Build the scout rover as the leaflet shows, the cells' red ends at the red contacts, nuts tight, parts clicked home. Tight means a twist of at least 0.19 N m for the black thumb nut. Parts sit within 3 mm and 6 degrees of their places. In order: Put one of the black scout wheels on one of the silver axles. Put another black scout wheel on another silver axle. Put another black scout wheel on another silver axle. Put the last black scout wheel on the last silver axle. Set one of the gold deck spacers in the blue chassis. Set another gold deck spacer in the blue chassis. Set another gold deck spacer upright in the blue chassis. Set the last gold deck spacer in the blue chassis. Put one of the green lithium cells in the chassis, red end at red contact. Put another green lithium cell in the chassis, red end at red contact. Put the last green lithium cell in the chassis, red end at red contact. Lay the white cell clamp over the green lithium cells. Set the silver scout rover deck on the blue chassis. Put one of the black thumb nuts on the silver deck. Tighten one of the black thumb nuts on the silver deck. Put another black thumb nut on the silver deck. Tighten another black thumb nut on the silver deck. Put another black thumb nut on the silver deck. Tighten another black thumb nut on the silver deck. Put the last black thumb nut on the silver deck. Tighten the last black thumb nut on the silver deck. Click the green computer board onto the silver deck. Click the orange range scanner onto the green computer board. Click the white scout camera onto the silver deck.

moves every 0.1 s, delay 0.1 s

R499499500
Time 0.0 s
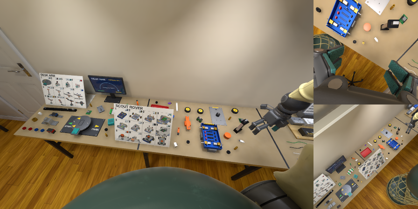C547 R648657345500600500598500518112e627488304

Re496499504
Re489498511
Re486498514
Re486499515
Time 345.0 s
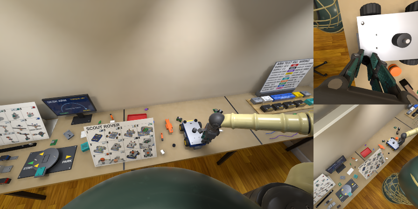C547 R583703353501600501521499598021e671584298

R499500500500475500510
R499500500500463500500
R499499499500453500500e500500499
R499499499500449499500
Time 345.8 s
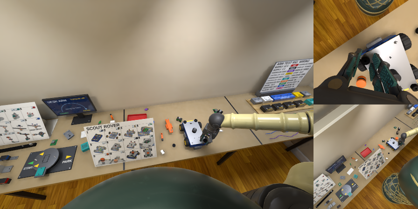C547 R583703353501600501416500554032e671583299

R500500499500450500500
R500500500500449499500
R499499500500449499500
R499500500499449499500
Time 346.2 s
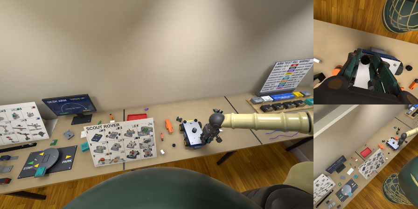C547 R583703353501600502402501479032e671583300

R499500500499450499500
R499500500500450500500e499499501
R499499500500449500500
R500499499500449499500
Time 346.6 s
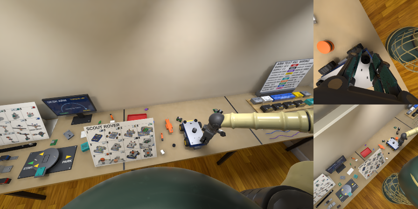C547 R583704353500600501444501417032e670581301

R500499500500449499500
R500500500499449499500e500500500
R500500500499449499500
R500500499500450499500
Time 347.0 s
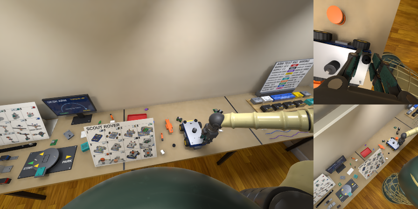C547 R583703353500600501518501402032e670580301

R499499500500449499500
R499500500500449499500
R499500500499450500500
R499500500499450499500
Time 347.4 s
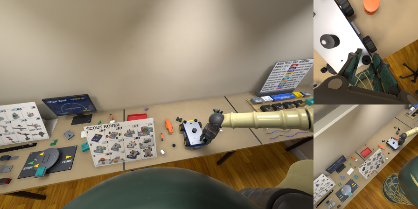C547 R583704353500600502582501443032e670579302

R499499500500449499500e499497503
R499499500500449499500
R500499500500449499500
R500499500500449499500e499496502
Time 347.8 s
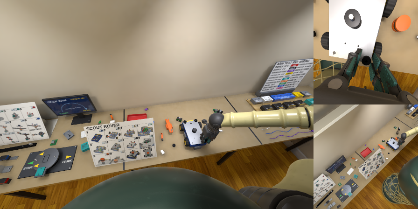C547 R583703353501600501599499516032e669577304

R500500500499449500500
R500500499499459500500
R499500500500479499500
hold
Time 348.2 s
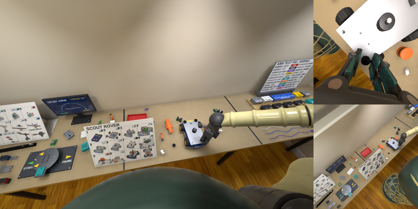C547 R583703353500600501568499573032e668575305

hold
hold
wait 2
R500499499
hold
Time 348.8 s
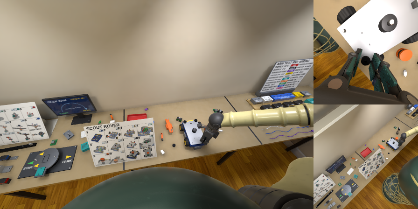C547 R583703353501600501567499574032e668574306

hold
hold
R499500500500511500483
R499500500500525501500
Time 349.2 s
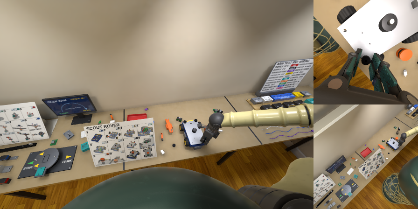C547 R583703353501600501567499574032e668575306

R499500499500537501500e503506495
R499500500501546501500
R499500500501550500500
R499500500500550501500
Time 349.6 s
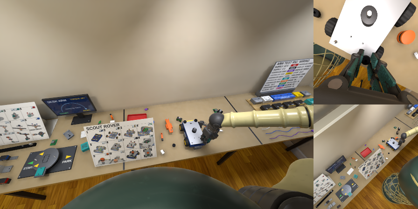C547 R583703352500600501595499530021e669576304

R499500500500550501490
R499500500500550501500
R499500500501551501500
R499499500501551501500
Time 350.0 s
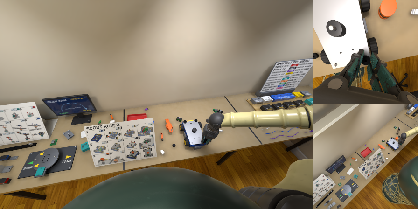C547 R583703352501600501590500456021e669577304

R499499500501550501500
R499499500501550501500e503507492
R499499500501550501500
R499499500501550501500
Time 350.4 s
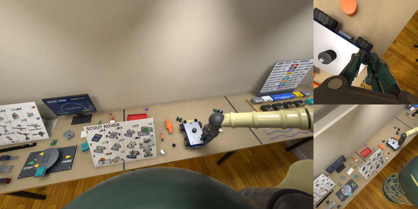C547 R583703352501600501534500406021e670579302

R499499500501551501500
R499500500501551501500
R499500500501550501500
R499500500501550500500e501506496
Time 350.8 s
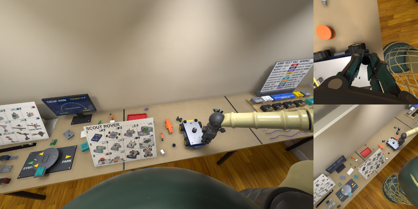C547 R583703352501600501459501409021e670580301

R499500500501551500500
R499500500501551501500
R499500500501550501500
R499500500501550500500
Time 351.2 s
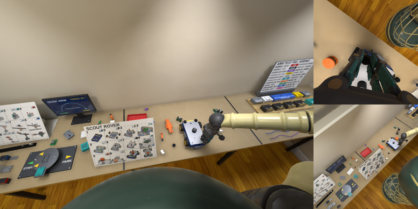C547 R583703353501600501407501463021e671582300

R499500500501551501500
R499500500501550501500
R499500500501550501500
R499500500501550501500
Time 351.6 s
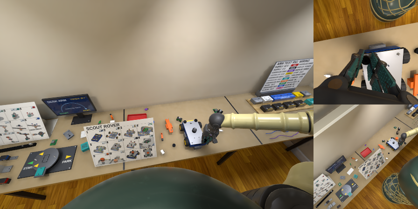C547 R583703353501600501407500538021e671583300

R499500500501551501500
R499500500501551501500e501505496
R499500500501550501500
R500500500501550501500
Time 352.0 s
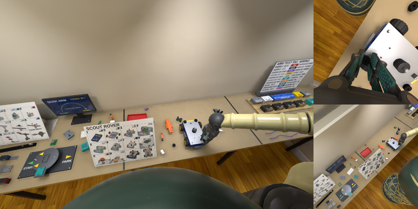C547 R583703352501600501460500592021e671584299

R500500500501541501500
R500500500501521501500
hold
hold
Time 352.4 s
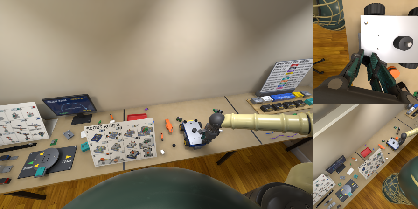C547 R583704352500600501515499599021e671585298

R499500500500488499514
R499500500500475499510
R499500500500463500500
R499499500500455500500
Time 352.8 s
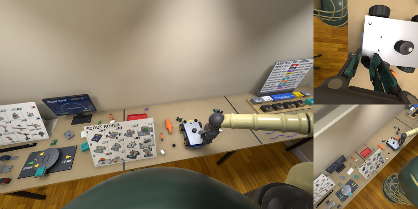C547 R583704352501600501497499600031e671584299

R500499500500451499500
R500500500500450499500e501499499
R499499500500450500500
R499500499500450499500
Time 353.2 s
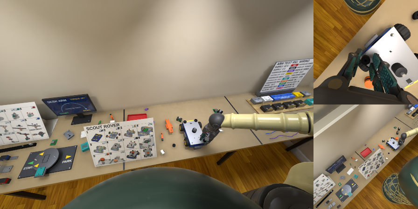C547 R583704353501600501432500573031e671584299

R499500500500450499500
R499499501499450499500
R499500500499450499500e500500501
R499500499500450500500
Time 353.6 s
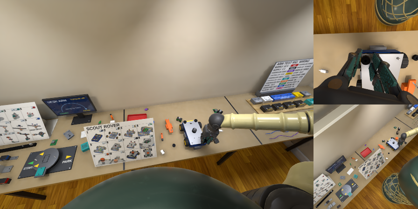C547 R583704353501600501400501506031e671583300

R500500498500450500500
R500499500500451499500
R499499501500451499500
R499499500499450499500
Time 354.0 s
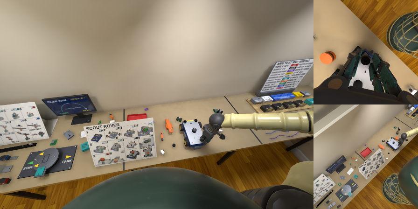C547 R583704353501600502424502436031e670582300

R500499500499450499500
R500500500500450499500e500499500
R500500500500450500500
R500500499499450500500
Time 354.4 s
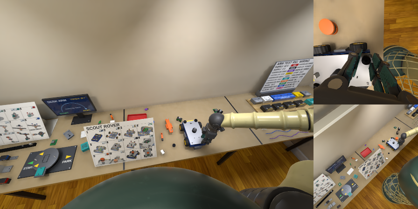C547 R583704353501600502489502401031e670581301

R499499500500450499500
R499499500500450499500
R499500499500450499500e499498502
R499500500500450499500
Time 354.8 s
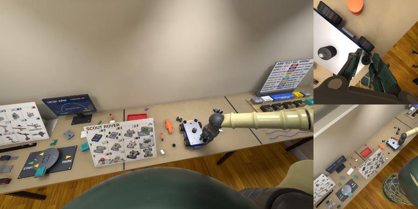C547 R583704352500600501561501421031e670579302

R500500499499450499500
R500499501499450499500
R499500500500450499500e500497502
R499499500500449500500
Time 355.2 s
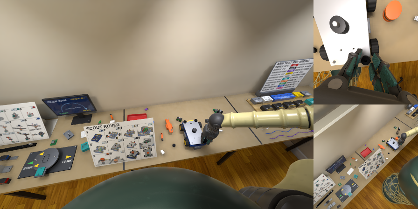C547 R583704352500600501599500485031e669577304

R500500499499464500500
R499500500500485499500
R499500500
R499499500500500500500
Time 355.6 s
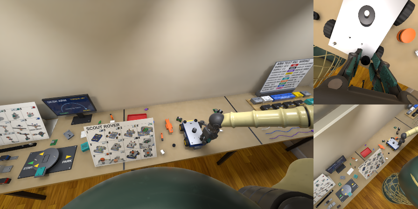C547 R583704353500600501593499536031e668576305

R500499499
R500500499500500500483
R500500500500508500500
R499499500500520500500
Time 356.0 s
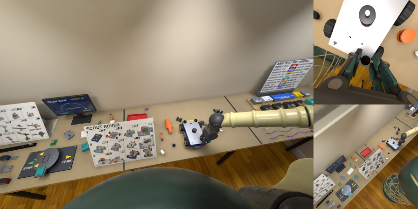C547 R583704353500600501593499536031e668576305

R499499500500533500500
R499499500501544501500e503505495
R499499500501549501500
R499499500500550501490
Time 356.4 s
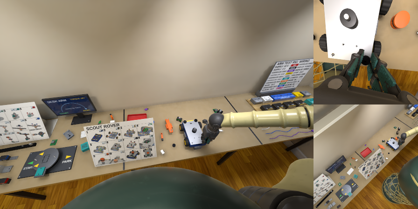C547 R583704352500600501600500490021e669577304

R499499501500550501500
R499499501501550501500
R499499501501550501500
R499499500501550501500e502506493
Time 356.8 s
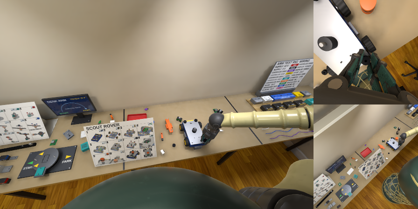C547 R583704352501600501566500425021e669578303

R499499500501550501500
R499499500501551501500
R499499500501550501500
R499499500501550501500
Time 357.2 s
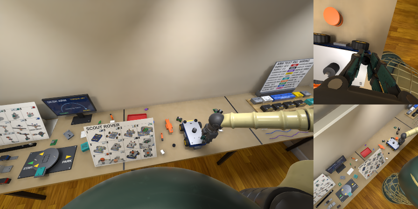C547 R583704352501600500495501400021e670580302

R499499500501550501500e502505494
R499499500501550500500
R499499500501550500500
R499498500501550501500
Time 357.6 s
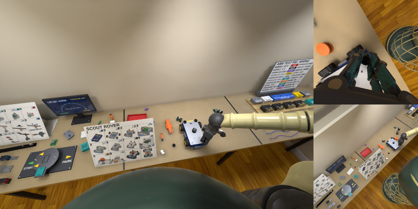C547 R583704353501600500427501431021e670582301

R499498500501550500500
R499499500501550500500
R499499500501551500500e502504496
R499499500501551500500
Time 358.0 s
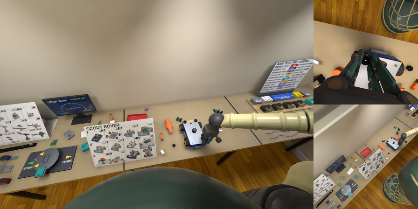C547 R583704352501600500400501500021e670583300

R500499500501550500500
R499499500501550500500
R499499500501550501500
R500499500501550501500
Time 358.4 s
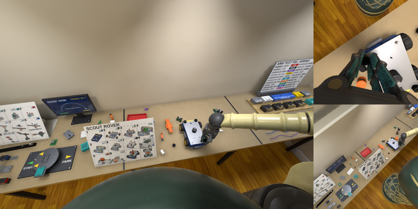C547 R583704353501600500428500570021e671583300

R500499500501550500500
R500499500501550500500
R499499500501542500500
R499499500501523500500
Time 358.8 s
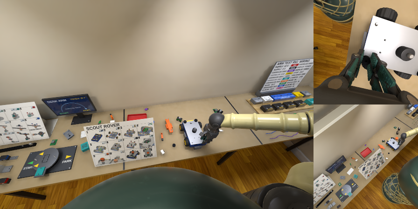C547 R583704352501600500496500600021e671584299

hold
hold
R499499499501488500515e502503495
R499499499501475500510
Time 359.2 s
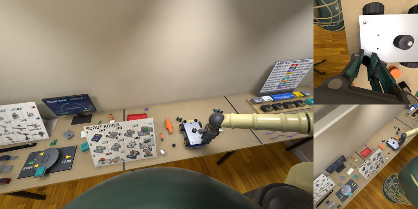C547 R583704352501600500516500599021e671584299

R500499499501463500500
R500499500500453500500
R499499500500449499500
R499500500500449499500
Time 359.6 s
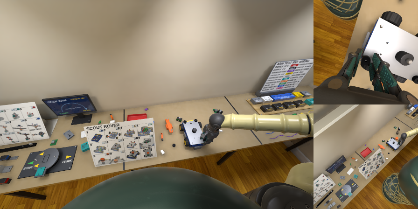C547 R583704353500600501464499593031e671584298

R499500500500449499500
R500500499500450499500
R499499500500449500500e499501500
R499500500499449500500
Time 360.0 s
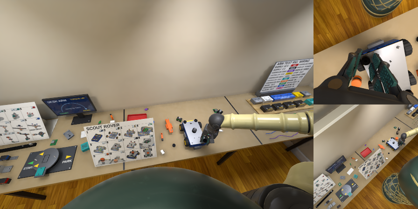C547 R583704352501600501409500541031e671583300

R500500500500449499500
R500499501500449499500
R499499500500449499500
R499499500500449499500
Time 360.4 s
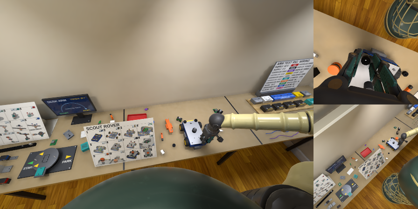C547 R583704353501600501406501466031e670582300

R500500499499450499500
R500500500499450499500e500500500
R499500500499449500500
R500500499500449500500
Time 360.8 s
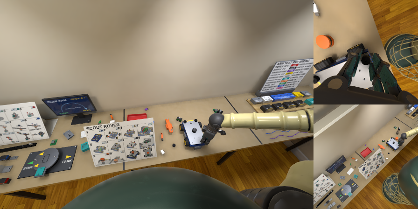C547 R583704353501600501457502410031e670581301

R500499500500449499500
R499500500500449499500
R499500500500449499500
R499499499499450499500e499498502
